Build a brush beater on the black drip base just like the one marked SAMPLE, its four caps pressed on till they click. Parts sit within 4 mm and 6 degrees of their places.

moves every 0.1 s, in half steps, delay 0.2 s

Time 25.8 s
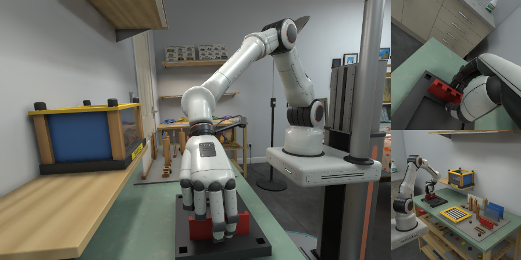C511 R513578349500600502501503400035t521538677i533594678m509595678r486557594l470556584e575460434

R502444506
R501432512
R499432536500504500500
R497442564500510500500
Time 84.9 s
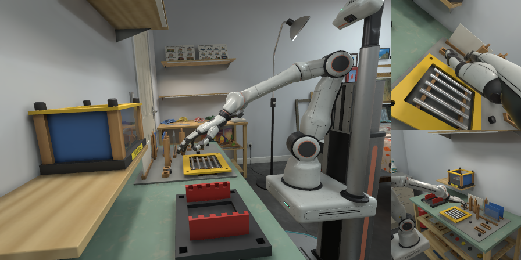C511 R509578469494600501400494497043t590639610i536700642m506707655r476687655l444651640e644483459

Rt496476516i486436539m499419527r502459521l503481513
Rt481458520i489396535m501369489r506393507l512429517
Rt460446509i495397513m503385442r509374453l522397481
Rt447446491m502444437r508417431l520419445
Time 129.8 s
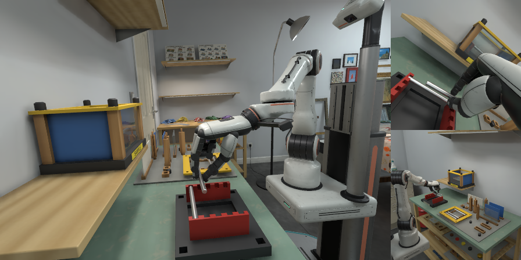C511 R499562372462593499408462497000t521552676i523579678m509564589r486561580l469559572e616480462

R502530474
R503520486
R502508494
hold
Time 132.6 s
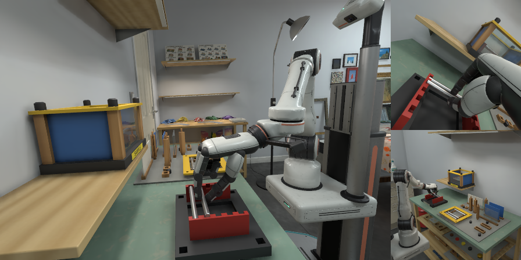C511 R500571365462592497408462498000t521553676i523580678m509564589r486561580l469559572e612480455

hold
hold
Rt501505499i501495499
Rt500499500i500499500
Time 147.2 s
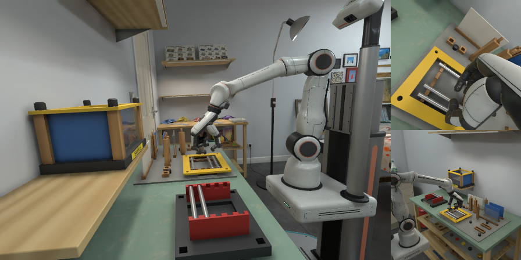C511 R512576468524597503403525498006t524544655i525583657m509561605r486557594l470556585e629480463

Rt500502500i500499500m500501500r501500500l501500500
Rt500506501r500500501
Rt500505501r500500501
Rt500501499i500498499r500500499l500500499
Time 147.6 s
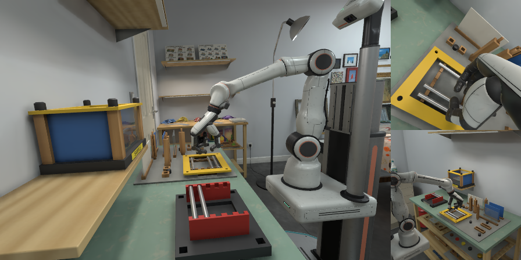C511 R512576468524597503403525498003t524547654i526582656m509562604r486557593l470556584e629480463

Rt500500499i500499500m500500501r499500500l500499500
Rt500501500i500500501r499500500
Ri500501500r500500501l500500501
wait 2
R502504502
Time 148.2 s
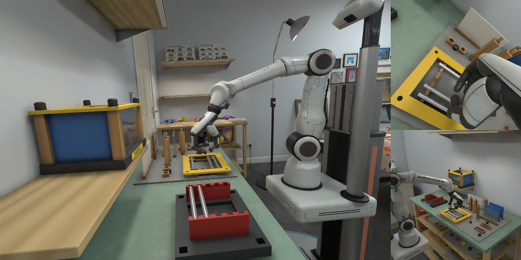C511 R512576468524597503403525498000t525551654i526583657m509562605r486557594l470555585e629480463

R502508502
R504514502
R504520502
R504524502
R504524500
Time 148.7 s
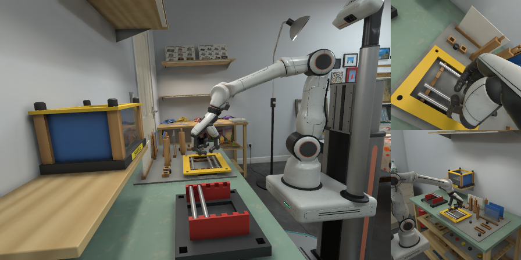C511 R512579469525597503403525498000t525551654i526583656m509562605r486557594l470555585e629480463

R504522500
R504520502
R504514502
R504508502
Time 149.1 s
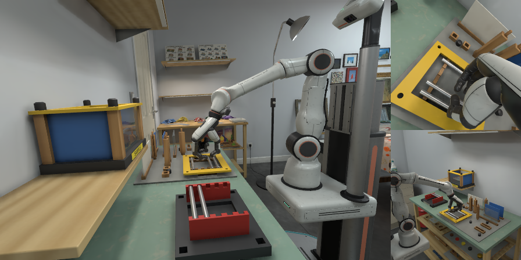C511 R513584468525597503403525498000t525551654i526583656m509562605r486557594l470555585e628480463

R502504500
hold
hold
hold
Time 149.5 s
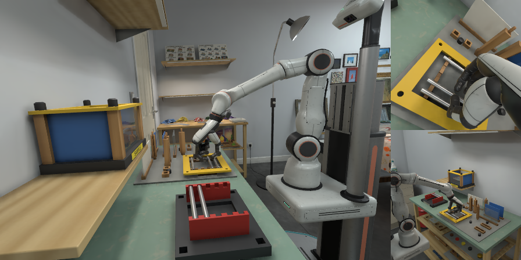C511 R513586469525597503403525498000t525551654i526583656m509562605r486557594l470555585e628480463

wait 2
R500504502
R500508502
R502510500
R502510500
R500508500
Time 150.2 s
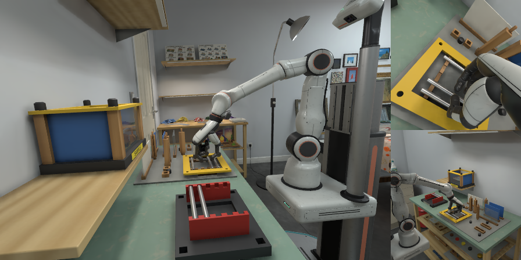C511 R513587469525597503403525498000t525551654i526583656m509562605r486557594l470555585e628480463

R500504502
R502502502
R502502502
R500502500
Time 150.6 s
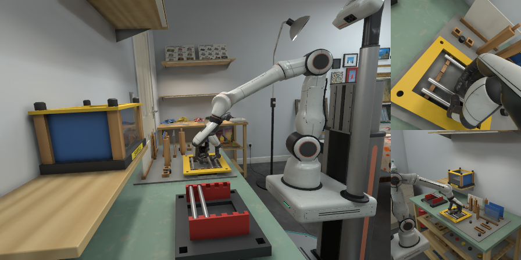C511 R513589469525597503403525498000t525551654i526583656m509562605r486557594l470555585e627480463

R500504500
hold
R502502500
R500502500
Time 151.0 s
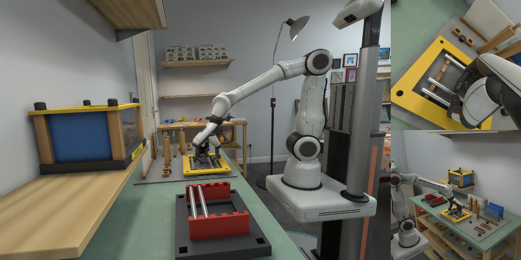C511 R513590469525597503403525498000t525551654i526583656m509562605r486557594l470555585e627480464

R500502500
hold
hold
hold
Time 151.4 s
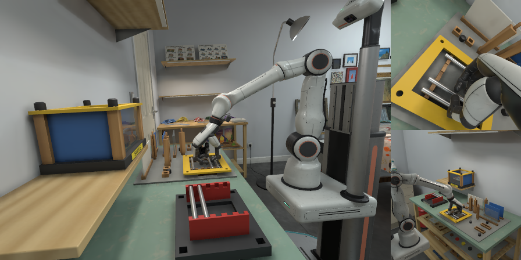C511 R513590469525597503403525498000t525552654i526583656m509562605r486557594l470555585e626480464

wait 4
R502498500t500503500i500496500
Rt500504500i500495500
Rt500504500
R500500502t500500499i500499499r500500499l500500499
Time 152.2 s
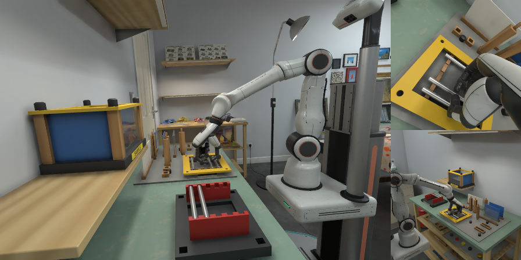C511 R514590469525597503403525498000t525553655i526581657m509562605r486557594l470555585e627480464

Rt501502498i501497498m500500497r500500497l500500497
Rt501504497i501495497m500499495r500500496l501500496
Rr500500496l501501496
Rt500505498m500500495r500500496l501501496
Rm500500495r500500496l501501496
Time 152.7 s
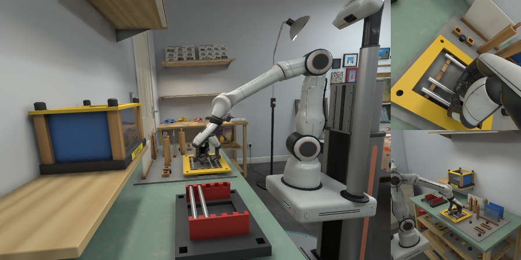C511 R513590469525597503403525498000t525553654i526580656m509561601r486557591l470556582e627480464

Rm500500496r500501496l500501497
Rm500500496r500501496l500501497
Rm500500496r500501496l500501497
Rm500500496r500501496l500501497
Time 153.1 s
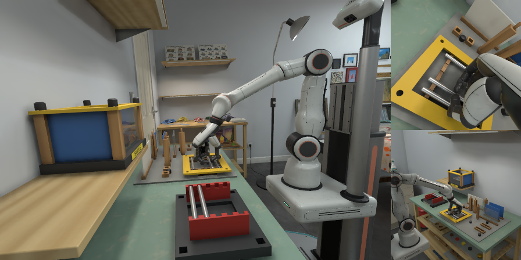C511 R513590469525597503403525498000t525553654i526580656m509561596r486557586l470557577e627480464

Rm500501497l500501497
Rm500502497r499502498
hold
R500498500
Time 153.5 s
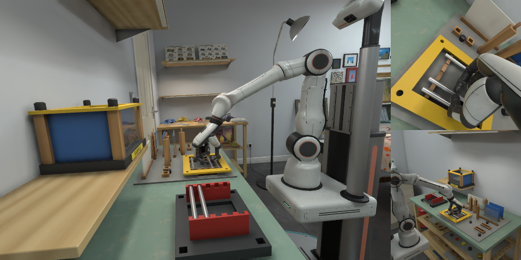C511 R513590469524597503403525498000t525553654i526580656m509562591r486558581l470559573e627480464

R500494500m500501499r500502499l500501500
R500492500
R502490500
R502488500
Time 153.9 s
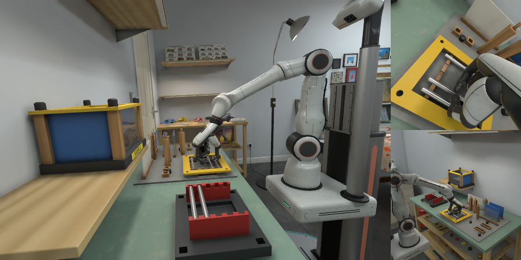C511 R513589469524597503403525498000t525553654i526580656m509564589r486561580l469559572e627480464

R500484500
R500484502
R500486502
R500492500
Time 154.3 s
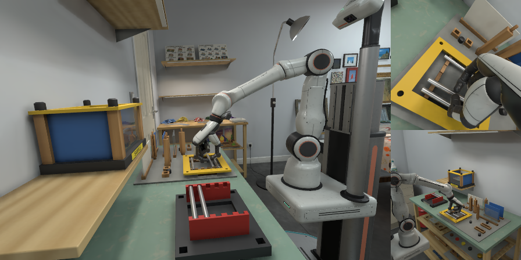C511 R514587469524597503403524498000t524553654i526580656m509564589r486561580l469560572e628480463

hold
hold
R500486498500498500500
R498472496498498502500
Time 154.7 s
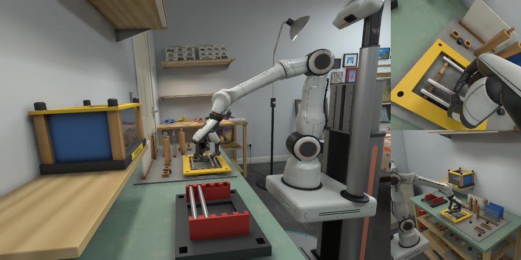C511 R513585469524597503403525498000t524553654i526580656m509564589r486561580l469560572e628480463

R493458488
R490452479498500504500
R485452463499500508500
R482458449499498510500
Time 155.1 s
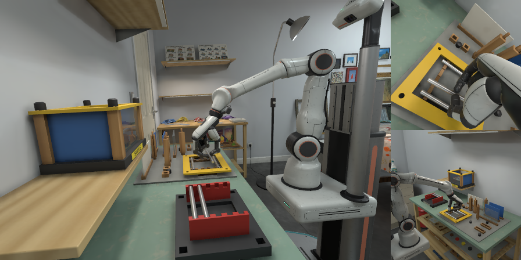C511 R512578467523597502403523497000t524553654i526580656m509564589r486561580l469560572e631480463

R481464439499498510500
R483470435499500510500
R485474431499500510500
R487478429499500510500
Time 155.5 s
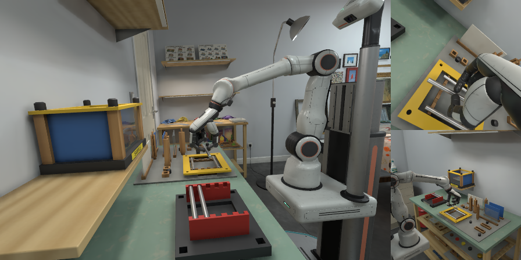C511 R508570455516599502401516496000t524553654i526580656m509564589r486561580l469560572e634481465

R487482429497500510500
R489486431497498510500
R493488428497498510500
R495492426497500510500
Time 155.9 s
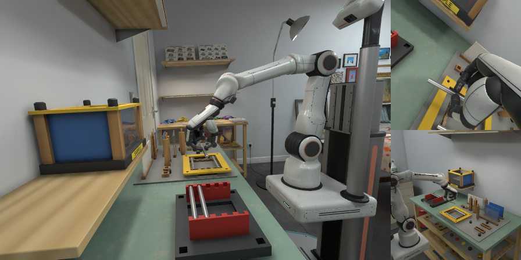C511 R504566440509600502400509496000t524553654i526580656m509564589r486561580l469560572e634481468

R499494428497500510500
R503496428497500510500
R507498427497500512500
R507500427497500512500
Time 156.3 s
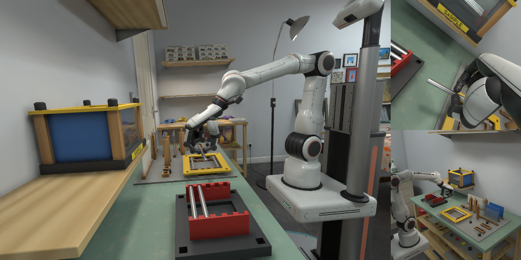C511 R503564426502600502400502496000t524553654i526580656m509564589r486561580l469560572e633481470

R507500427497500512500
R504500425495500512500
R505502427495500512500
R507504427495500512500
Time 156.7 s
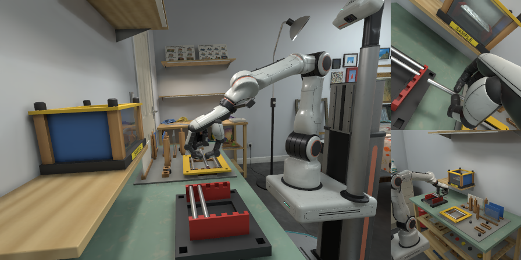C511 R503564409493600501400493496000t524553654i526580656m509564589r486561580l469560572e631481472

R507504427495500510500
R507504429495500510500
R507504429495500510500
R507504427495498508500
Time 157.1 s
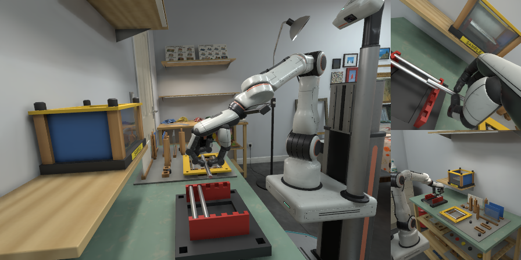C511 R503564391483599498401483497000t524553654i526580656m509564589r486561580l469560572e624480470

R507508427496498504500
R507512431496500504500
R504520446
R503528462
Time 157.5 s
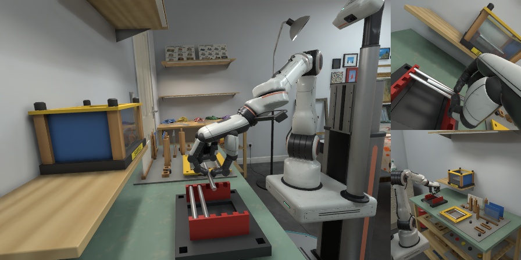C511 R504566376478598496402478497000t524553654i526580656m509564589r486561580l469560572e619479465

R502528478
R503520488
R502510494t502506497i501496498
hold
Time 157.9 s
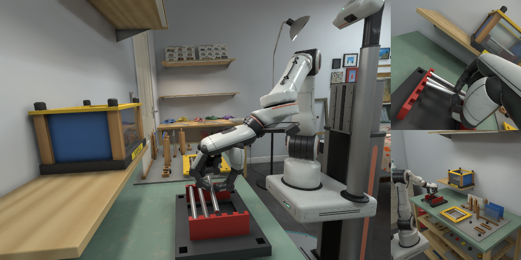C511 R505571367477597495403477498000t524553654i526580656m509564589r486561580l469560572e614480458

hold
hold
hold
hold
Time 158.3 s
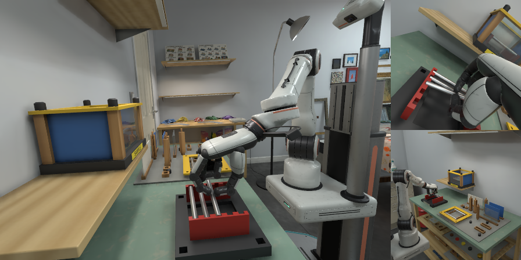C511 R505573365477597495403477498000t525553654i526580656m509564589r486561580l469560572e613480458

R500496504
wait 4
R502500502
R502502502
R500502502
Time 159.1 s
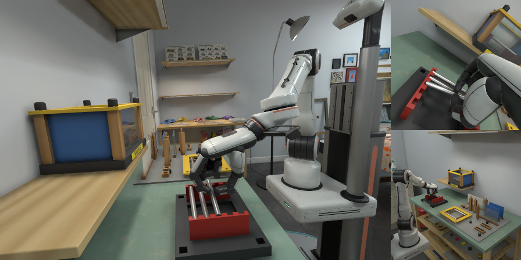C511 R505572366477597495403477498000t525553654i526580656m509564589r486561580l469560572e613480458

R500502502
R500502504
R500502504
R500502502
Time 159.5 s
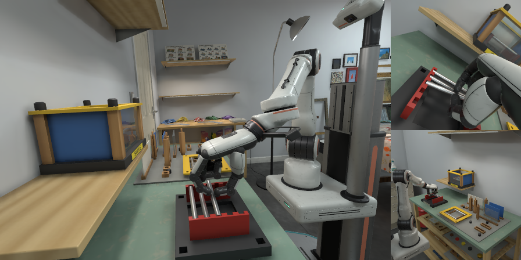C511 R505573366477597495403477498000t525553654i526580656m509564589r486561580l469560572e613480457

R500502500
R500502502
R500502502
R500502502
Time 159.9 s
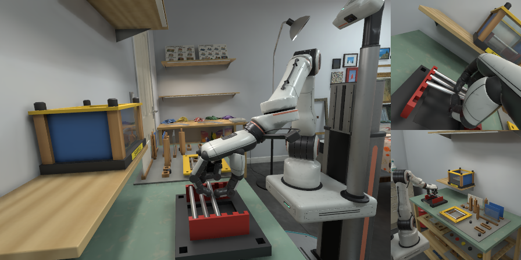C511 R505574366477597495403477498000t525553654i526580656m509564589r486561580l469560572e613480457

R500502502
R502502502
R502504502
R500504502
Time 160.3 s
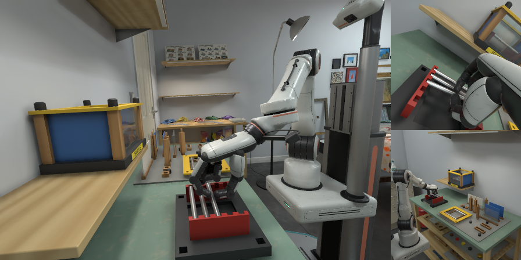C511 R505575366477597495403477498000t525553654i526580656m509564589r486561580l469560572e613480457

R500504502
hold
R500502502
R500502502
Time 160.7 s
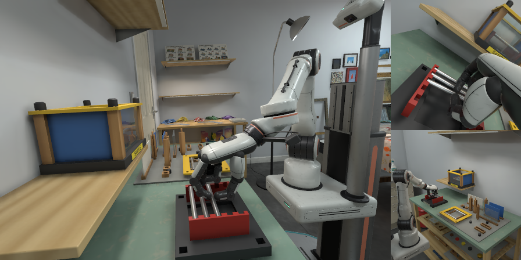C511 R505576366477597495403477498000t525553654i526580656m509564589r486561580l469560572e612480457

hold
hold
hold
Rt500503499i500498499
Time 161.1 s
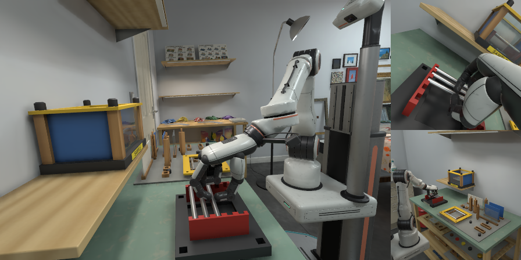C511 R505577366477597495403477498000t525553654i526580656m509564589r486561580l469560572e612480456

Rt500499500i500499500
Ri500501500
Rt500498500i500502500
Rt500498500i500503500
Ri500503500m500500501r500500501l500500501
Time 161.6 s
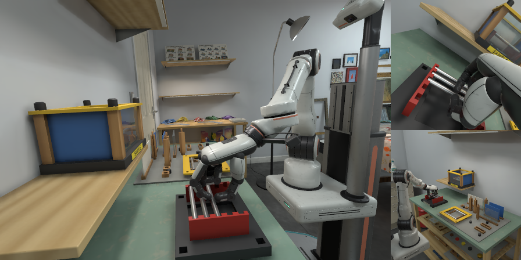C511 R505577366477597495403477498000t525552654i526581656m509564589r486561580l469560572e612480456

Rm500498507r500500504l500500503
Ri499501500m500499508r500497508l501497507
Rt499499500m500500508r500498505l501498504
Rm500500504r500496506l501497506
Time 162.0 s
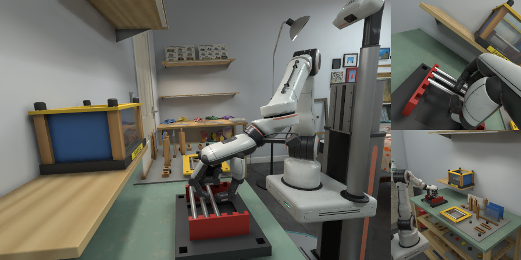C511 R505577366477597495403477498001t525550654i526584656m509563593r486561583l469559575e612480456

Rm500500503r500497505l501498505
Rm500500503l501498504
Rm500500503r500500503l500500503
R504490502m499500503r500501502
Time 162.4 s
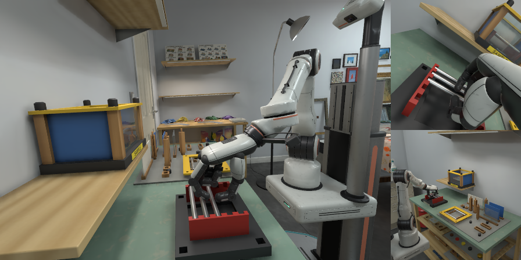C511 R505577366477597495403477498002t524550654i525584656m509562600r486556591l470555583e612480456

R506476504m499500503
R509458509502500498500m500500503r500501501
R511444519501500492500m500500503
R511444539503500486500
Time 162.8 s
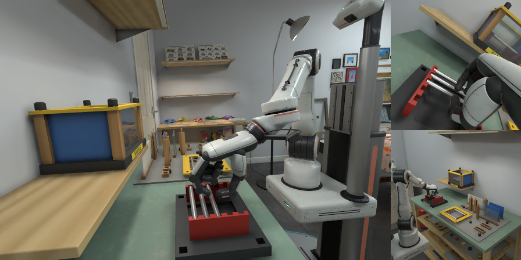C511 R506573366477597495403477498002t524550654i525584657m509562603r486557593l470556585e613480457

R509460566504498480500
R506478584504498476500
R505490590504500478500
R503494592504500480500
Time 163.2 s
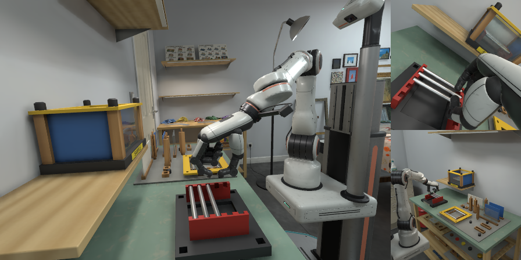C511 R509564379491600497401491496002t524550654i525584657m509562605r486557594l470556585e620480466

R501498594505500482500
R501498592505500484500
R501498592505502484500
R499498592505502484500
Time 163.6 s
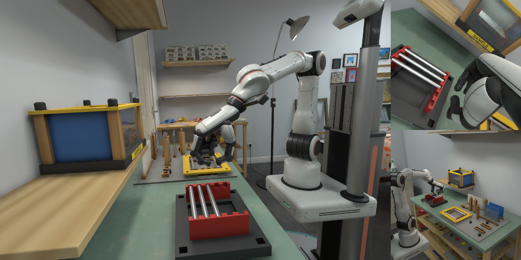C511 R510564399504600500400504496002t524550654i525584657m509562605r486557594l470556585e626480470

R499498592505500484500
R499500592505500484500
R501500592503500484500
R501504590503500484500
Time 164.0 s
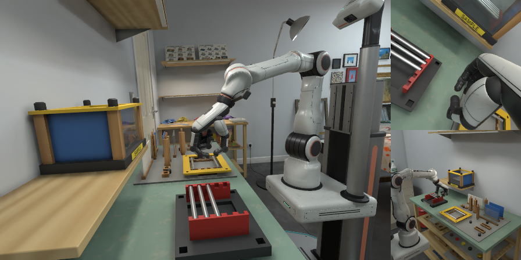C511 R511564416515599501401515496002t524550654i525584657m509562605r486557594l470556585e629480470

R501510590505502486500
R501516590505502486500
R503522588503500484500
R505528588503500484500
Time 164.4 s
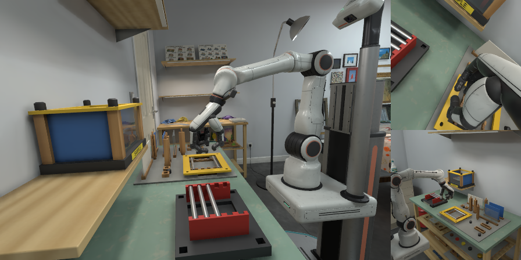C511 R512566438528596502404528497002t524550654i525584657m509562605r486557594l470556585e629480467

R508534586503500486500
R510538581505500486500
R512544579505500486500
R513548567503500488500
